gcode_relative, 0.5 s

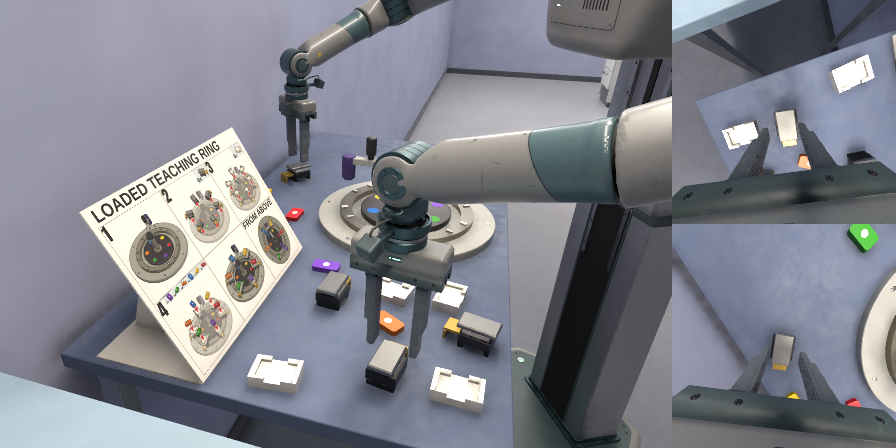R 599 -490 76, 0 0 -100, -44 90 0, 54. L 546 331 74, 0 0 -100, 80 -60 0, 54. Base. Camera 730 850 546, -16 -87 -46, -98 17 1

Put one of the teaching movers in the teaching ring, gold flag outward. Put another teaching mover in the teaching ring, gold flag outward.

T1 G91 G1 X-1.4 Y-1.6 Z-17.5
T2 G91 G1 X1.2 Y-0.4 Z-16.3
